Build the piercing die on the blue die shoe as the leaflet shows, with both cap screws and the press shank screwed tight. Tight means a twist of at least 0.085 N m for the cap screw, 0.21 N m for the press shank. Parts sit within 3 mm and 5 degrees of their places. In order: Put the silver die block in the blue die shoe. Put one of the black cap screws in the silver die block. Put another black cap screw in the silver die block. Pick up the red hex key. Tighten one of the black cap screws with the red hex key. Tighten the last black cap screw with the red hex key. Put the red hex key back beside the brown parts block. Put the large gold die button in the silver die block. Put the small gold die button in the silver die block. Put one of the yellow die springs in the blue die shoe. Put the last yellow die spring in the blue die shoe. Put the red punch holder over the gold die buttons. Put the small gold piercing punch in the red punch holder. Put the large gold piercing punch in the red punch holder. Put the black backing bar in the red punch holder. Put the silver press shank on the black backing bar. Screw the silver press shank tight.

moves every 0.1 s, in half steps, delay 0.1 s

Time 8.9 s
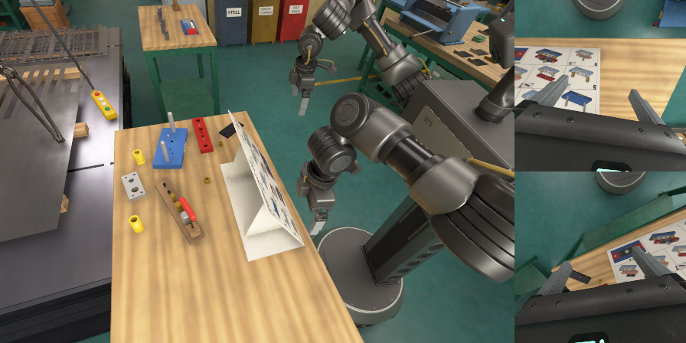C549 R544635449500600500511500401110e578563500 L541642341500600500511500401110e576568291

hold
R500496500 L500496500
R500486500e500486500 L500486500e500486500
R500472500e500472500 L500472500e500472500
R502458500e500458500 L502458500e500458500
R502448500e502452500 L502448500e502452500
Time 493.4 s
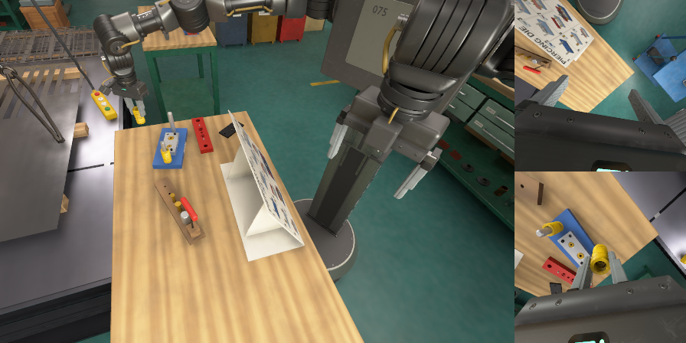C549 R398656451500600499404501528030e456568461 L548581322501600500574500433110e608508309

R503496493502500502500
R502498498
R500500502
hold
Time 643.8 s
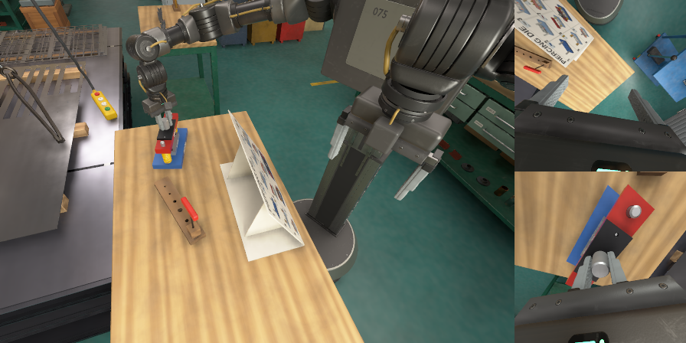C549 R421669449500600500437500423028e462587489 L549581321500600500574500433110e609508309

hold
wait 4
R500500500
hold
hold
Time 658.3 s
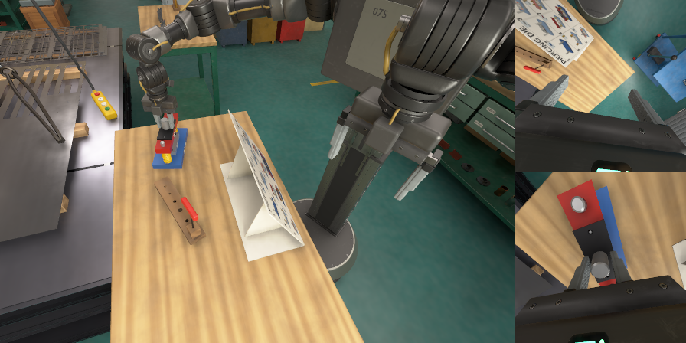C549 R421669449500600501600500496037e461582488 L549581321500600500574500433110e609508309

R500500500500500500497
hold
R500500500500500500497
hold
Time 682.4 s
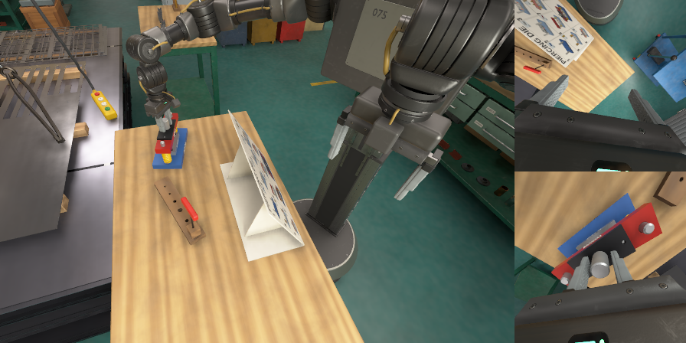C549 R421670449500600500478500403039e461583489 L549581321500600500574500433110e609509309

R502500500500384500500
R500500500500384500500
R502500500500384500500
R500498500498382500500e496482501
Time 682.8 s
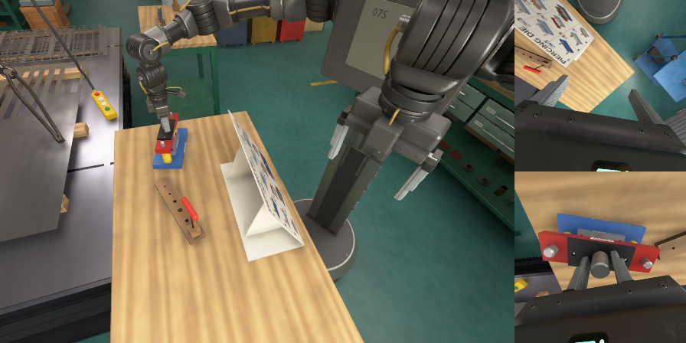C549 R421670449500600500552500415039e460581489 L549581321500600500574500433110e609508309

R502498500498384500500
R500498500500382502500
R502500500500382502500
R500500500500382500500
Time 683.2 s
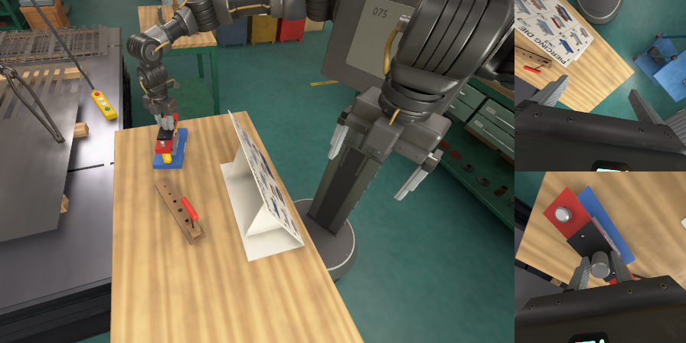C549 R421669449500600500597500476039e460578489 L549581321500600500574500433110e609508309

R500500500500384500500
R500500498500384500500
R500500500500382500500
R500500500500382500500
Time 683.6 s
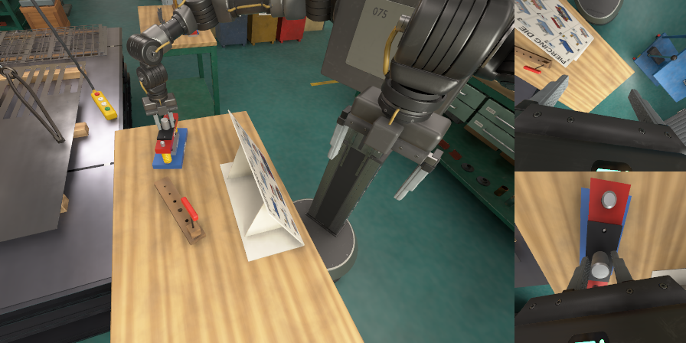C549 R421670449500600500586500551039e459576488 L549581321500600500574500433110e609508309

R500500502500382502500e496482499
R500500500498382500500
R500498502500384500500
R500498500500382500500
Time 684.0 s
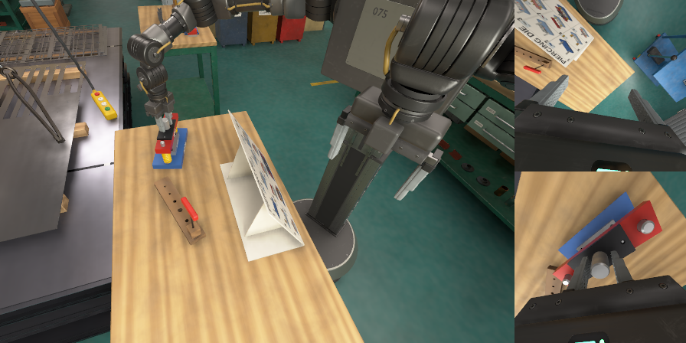C549 R421670449500600500525500597039e459573488 L549581321500600500574500433110e609508309

R502498500500384502500
R500500500498382500500
R500500500500384500500
R500500500500382500500
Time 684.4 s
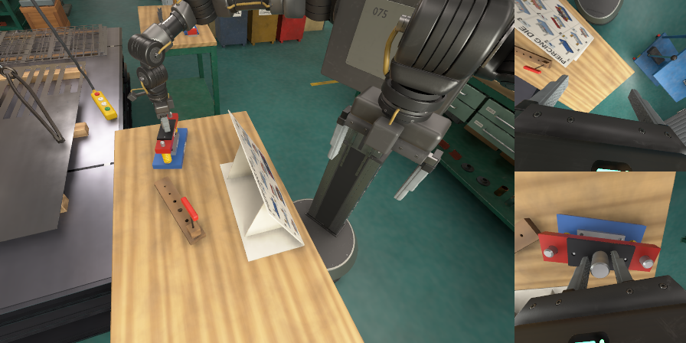C549 R421670449500600500450501587039e458571487 L549581321500600500574500433110e609508309

R500498498500384500500
R500498500500390500500
R500498500500428500500
R502500502498468500500
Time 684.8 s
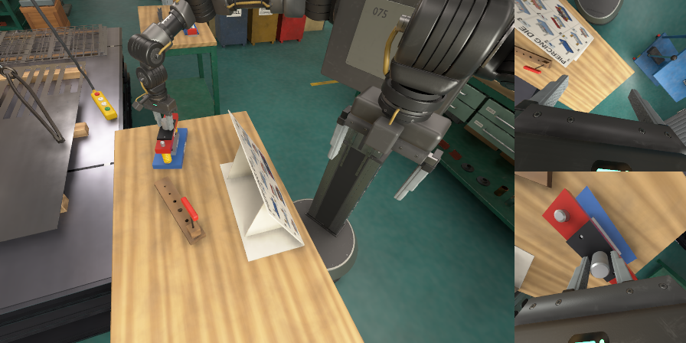C549 R421669449500600500405500530039e458569486 L549581321500600500574500433110e609508309

hold
R500500502500500500500
hold
hold
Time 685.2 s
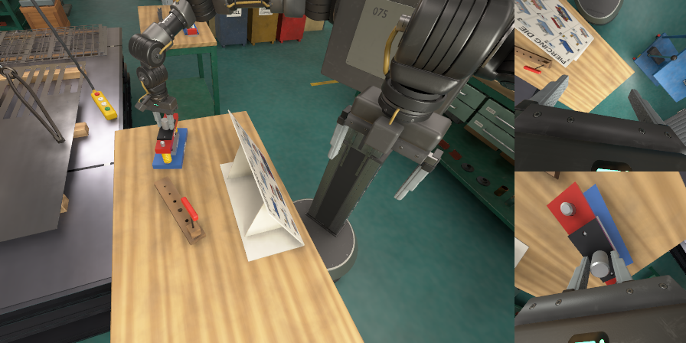C549 R421669449500600500403500523039e458569487 L549581321500600500574500433110e609508309

hold
hold
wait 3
R500500500500500500489
hold
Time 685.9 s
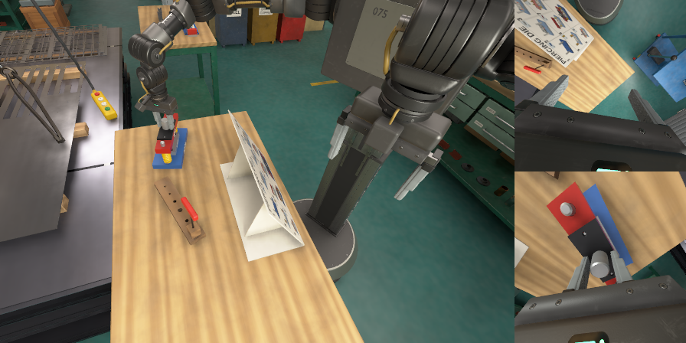C549 R421669449500600500403500523039e458569486 L549581321500600500574500433110e609508309

R502498498
hold
hold
hold
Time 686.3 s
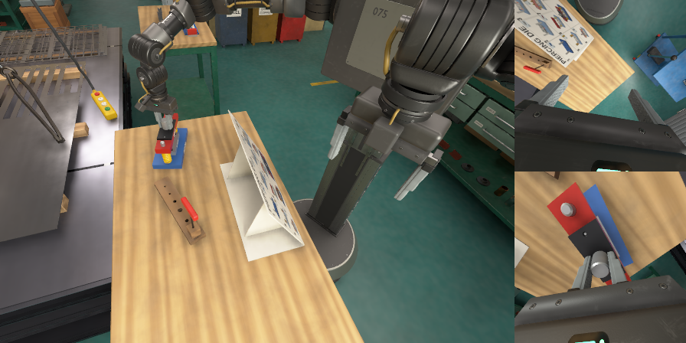C549 R421669449500600500403500523028e458569486 L549581321500600500574500433110e609508309

R500500500500500500493
hold
hold
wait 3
R500500500500514500500
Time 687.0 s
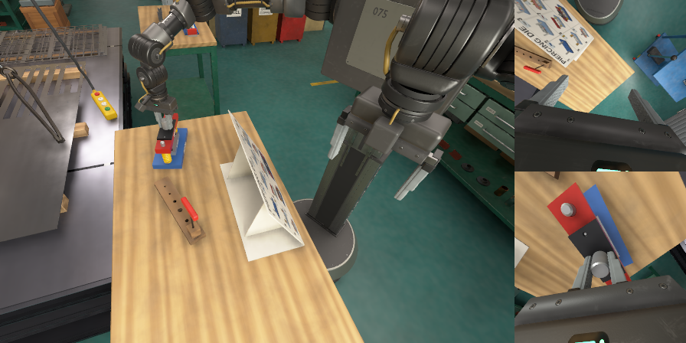C549 R421669449500600500403500523027e458569486 L549581321500600500574500433110e609508309

R500500500500542500500
R500502500500568500500
R500502500500578500500
R500502500500580500500
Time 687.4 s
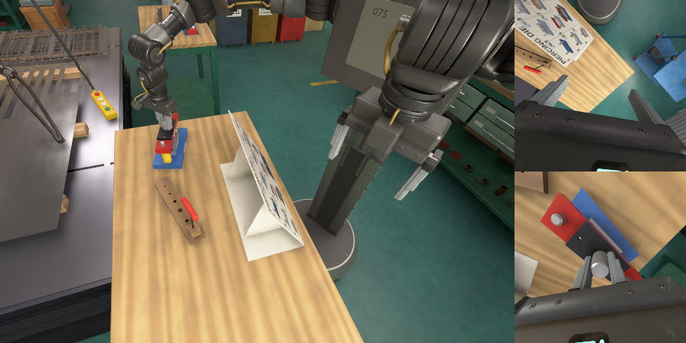C549 R421669449500600500414500551027e458570487 L549581321500600500574500433110e609508309

R500502500500582500500
R500502500500582500500
R500502500500582500500
R500502500500580500500
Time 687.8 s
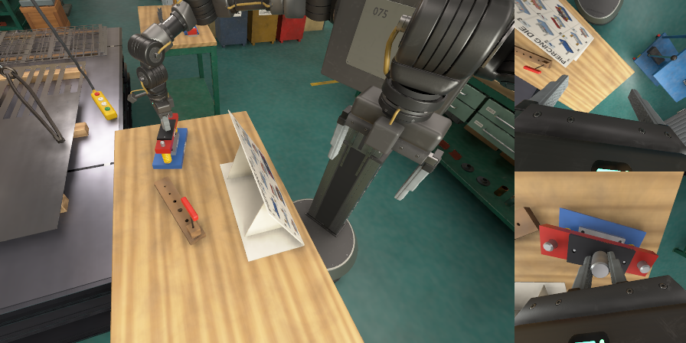C549 R421669449500600500453500588027e458572487 L549581321500600500574500433110e609508309

R500502500500582500500
R500502500500582500500
R500502500500582500500
R500502500500582500500
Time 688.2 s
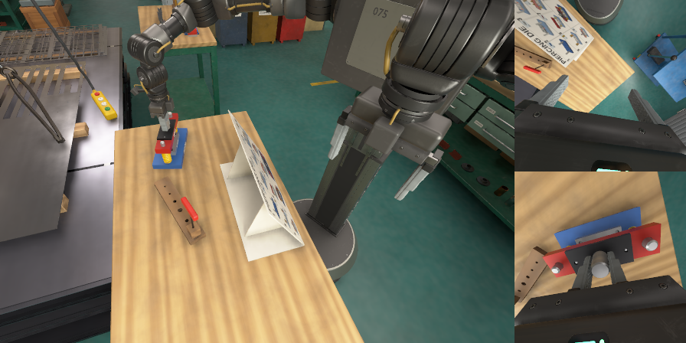C549 R421669449500600500505500600027e459574488 L549581321500600500574500433110e609508309

R500502500500580500500
R500502500500582500500
R500502500500582498500
R500502500500582500500
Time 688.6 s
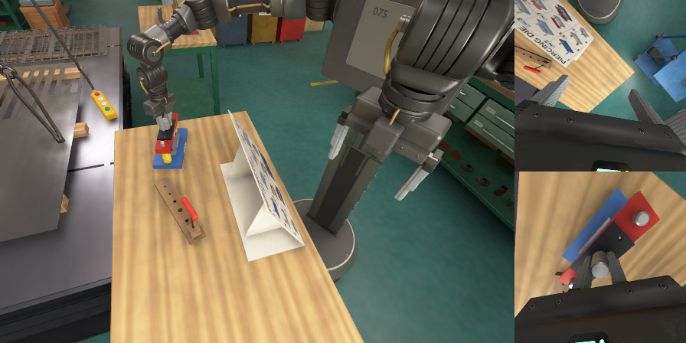C549 R421669449500600500556500583027e459576488 L549581321500600500574500433110e609508309

R500502500500582500500
R500502500500582500500
R500502500500580500500
R500502500500580500500
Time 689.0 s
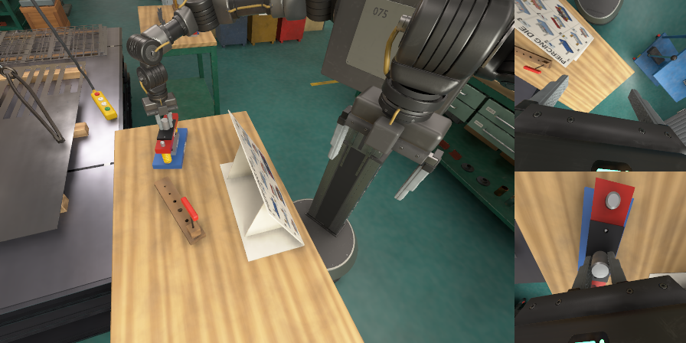C549 R421670449500600500591500541027e460577488 L549581321500600500574500433110e609508309

R500502500500580500500
R500502500500582500500
R500500500500582500500
R500502500500582500500
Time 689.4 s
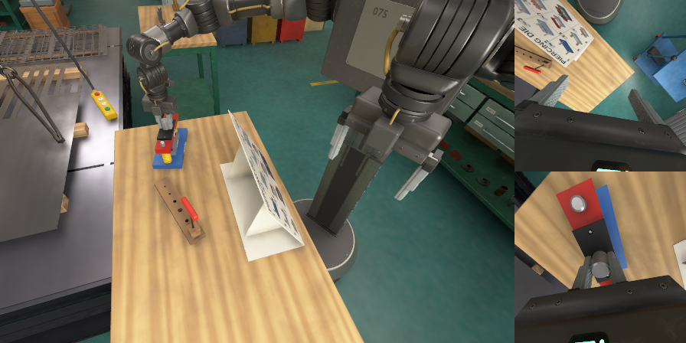C549 R421670449500600500599500488027e460579489 L549581321500600500574500433110e609508309

R500502500498580500500
R500502500498582500500
R500500500500582500500
R500500500500582500500
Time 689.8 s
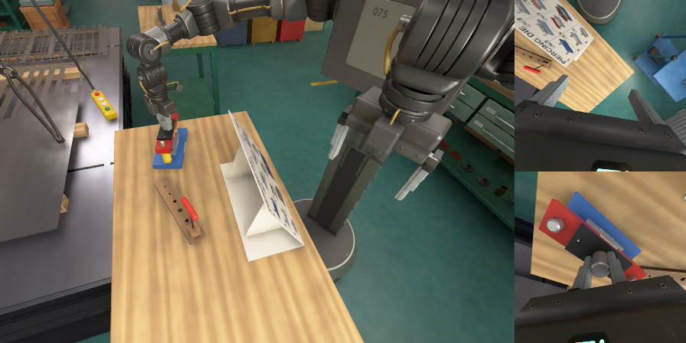C549 R421670449500600500579500439027e461581489 L549581321500600500574500433110e609508309

R500502500500582500500
R500502500500582500500
R500502500500582500500
R500502500500580500500
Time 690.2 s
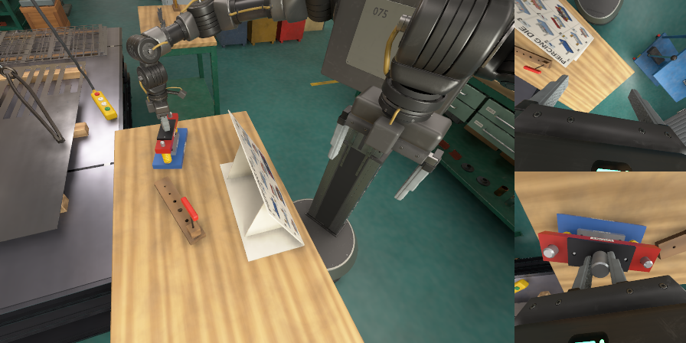C549 R421670449500600500536500407027e461583489 L549581321500600500574500433110e609508309

R500502500500582500500
R500502500500568500500
R500502500500540500500
hold
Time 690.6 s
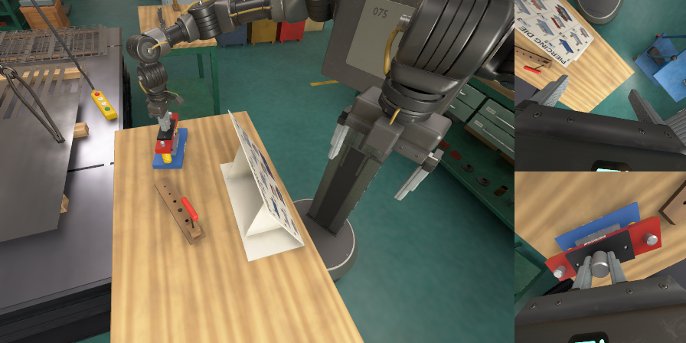C549 R421670449500600500488500401027e462585489 L549581321500600500574500433110e609508309

hold
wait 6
R500502500500500500515
R500502500500500500512
hold
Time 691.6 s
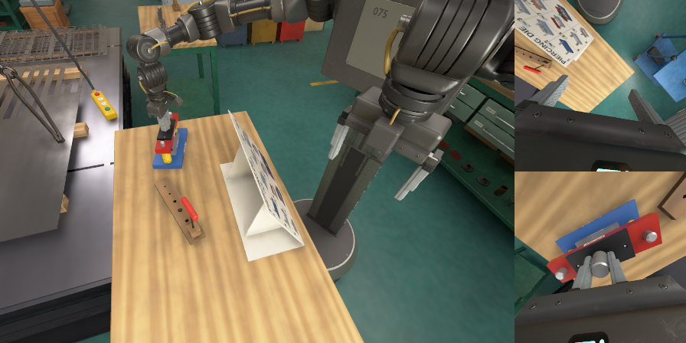C549 R421670449500600500485500401028e462585489 L549581321500600500574500433110e609508309

hold
R502498500
hold
hold
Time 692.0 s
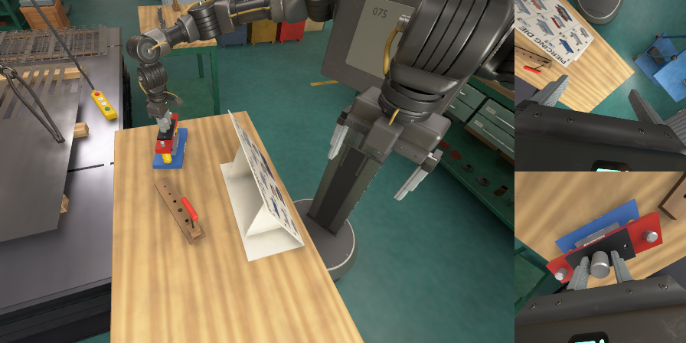C549 R421670449500600500485500401039e462585489 L549581321500600500574500433110e609508309

hold
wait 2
R500498500
R500498500498492500500e496490503
R500498500498458500500e492474503
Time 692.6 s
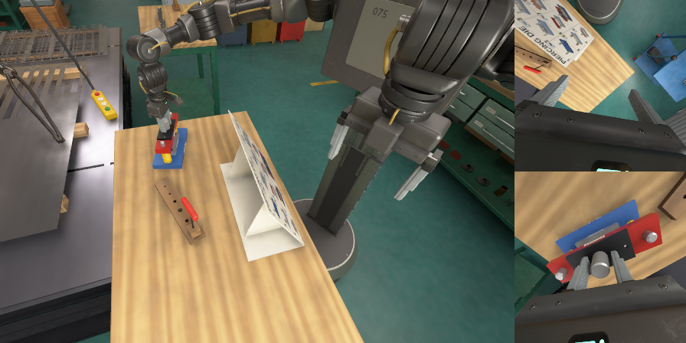C549 R421670449500600500485500401039e462585489 L549581321500600500574500433110e609508309

R500498500500418500500
R500498500500394500500
R500498500500390500500
R500498500500388500500
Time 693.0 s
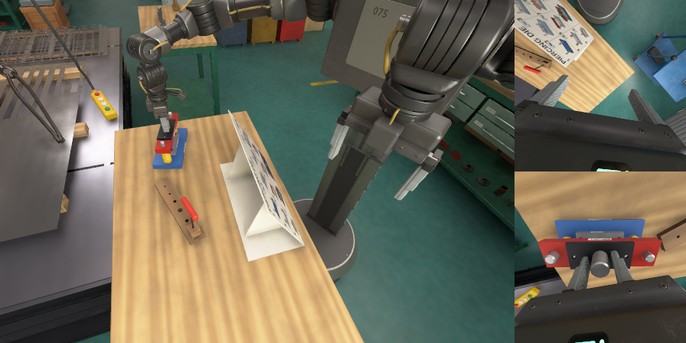C549 R421670449500600499537499407039e461581489 L549581321500600500574500433110e609508309

R502500500500388500500
R502500500500388500500
R500500500500388502500e494484501
R500498500500388502500
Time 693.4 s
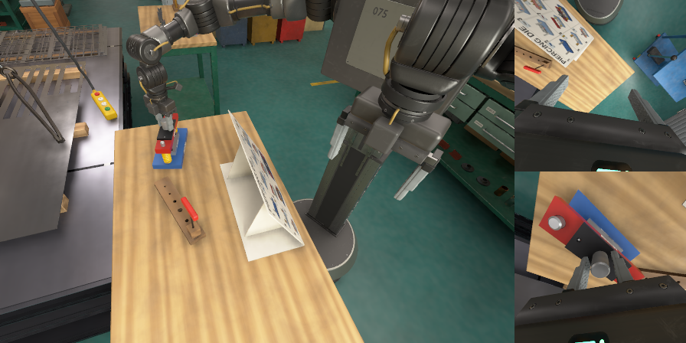C549 R421670449500600500591499458039e460579489 L549581321500600500574500433110e609508309

R500500502500390500500
R502498500500388500500
R500500500500388500500
R500500498500388500500
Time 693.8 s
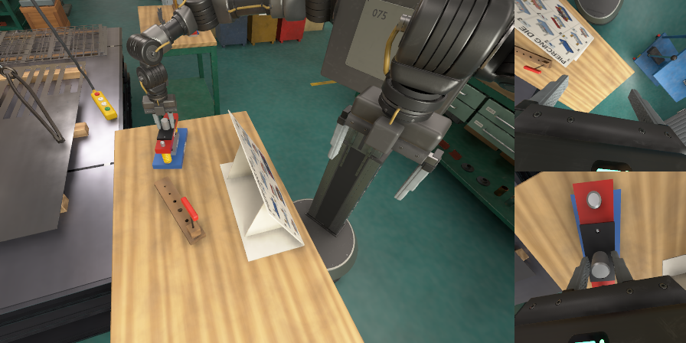C549 R421669449500600500595500530039e459577489 L549581321500600500574500433110e609508309

R500500500500388500500
R502500500500388500500
R502498500498388500500e498482500
R500498500498386500500
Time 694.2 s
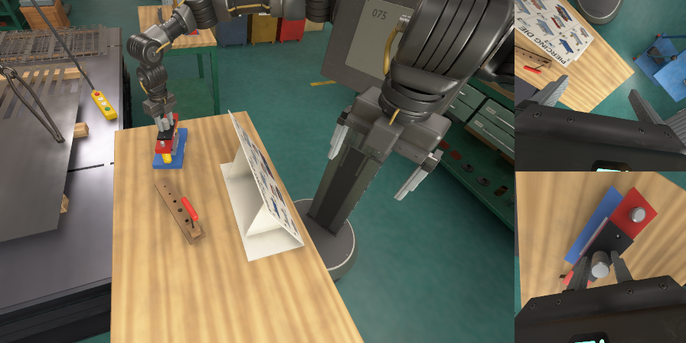C549 R421669449500600500550500587039e459575488 L549581321500600500574500433110e609509309

R500498502500386502500
R502500500500386502500
R502500500500388500500
R500500500500388500500
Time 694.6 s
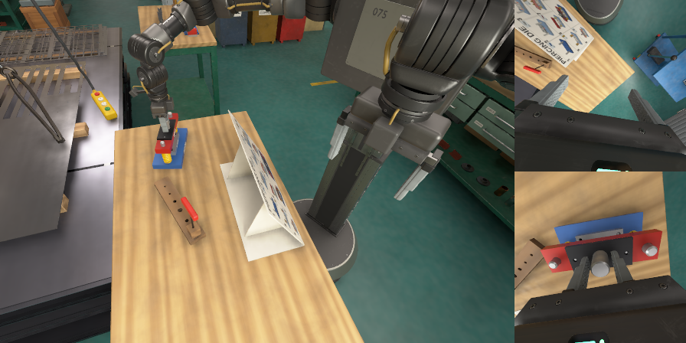C549 R421669449500600500477500597039e458572488 L549581321500600500574500433110e609508309

R498500500500388500500
R500500500498388500500
R500500500498390500500
R500500500500388500500e497482492
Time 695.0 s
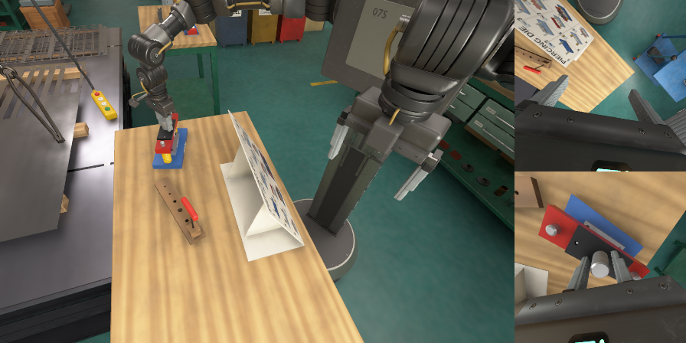C549 R421670449500600499417501556039e458570487 L549581321500600500574500433110e609508309

R500500500500386502500
R500498498500386502500
R500498502500396500500
R500500502500432500500
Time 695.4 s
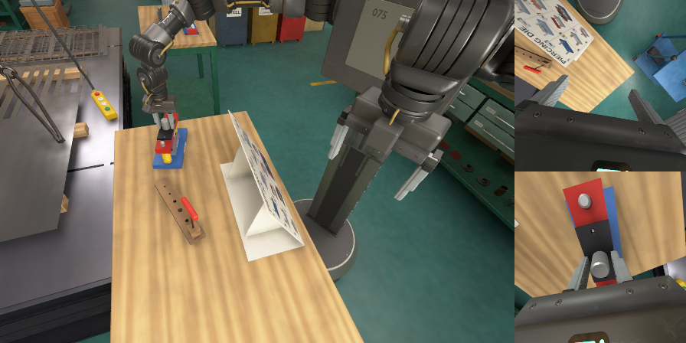C549 R421669449500600500401500484039e457567486 L549581321500600500574500433110e609508309

R500500502500468500500
R500500500
hold
hold
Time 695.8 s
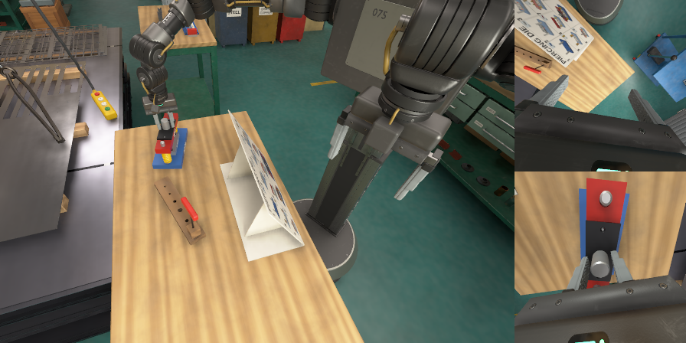C549 R421670449500600500407500463039e457567486 L549581321500600500574500433110e609508309

R500500500500502500493
hold
hold
R502498500500500500493
R502498500500500500493
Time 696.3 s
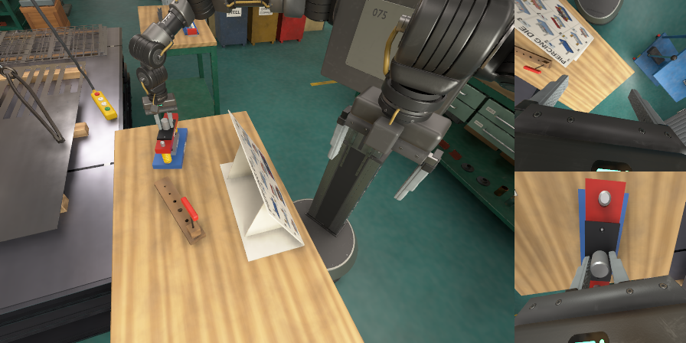C549 R420670449500600500407500463032e457567485 L549581321500600500574500433110e609508309

R500500500500500500493
hold
R500500500500500500493
R500500500500500500504
hold
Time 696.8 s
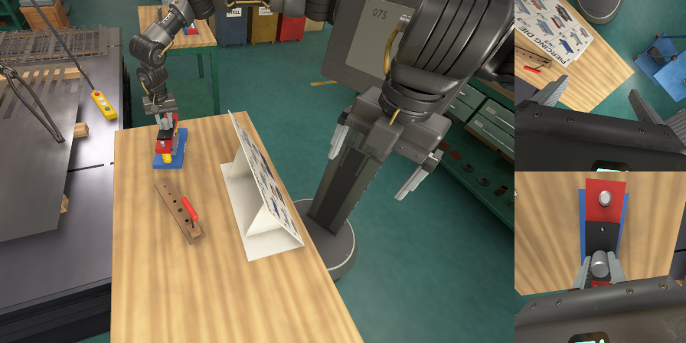C549 R421670449500600500407500463027e457567485 L549581321500600500574500433110e609508309

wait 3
R500500500500514500500
R500500500500542500500
R500502500500568500500
R500502500500578500500
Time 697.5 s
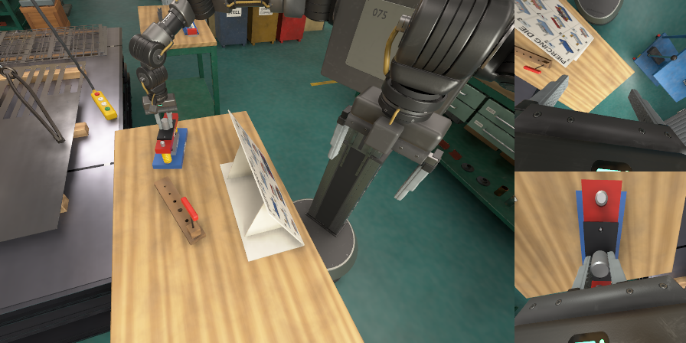C549 R421670449500600500404500473027e457567486 L549581321500600500574500433110e609508309

R500502500500580500500
R500502500500580500500
R500502500500578500500
R500502500500578500500
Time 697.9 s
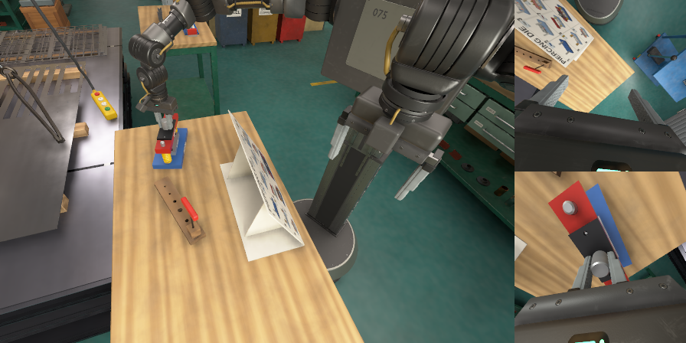C549 R421670449500600500403500526027e458569486 L549581321500600500574500433110e609508309

R500502500500576500500
R500502500500578500500
R498502500500578500500
R498502500500580500500
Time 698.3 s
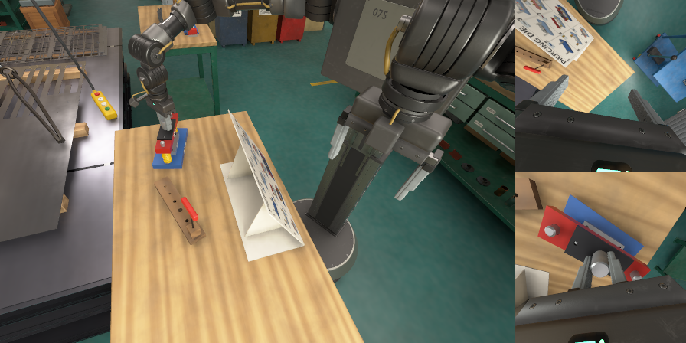C549 R421670449500600500429500570027e458571487 L549581321500600500574500433110e609508309

R498502500500580500500
R500502500500578500500
R498502500500576500500
R498502500500578500500
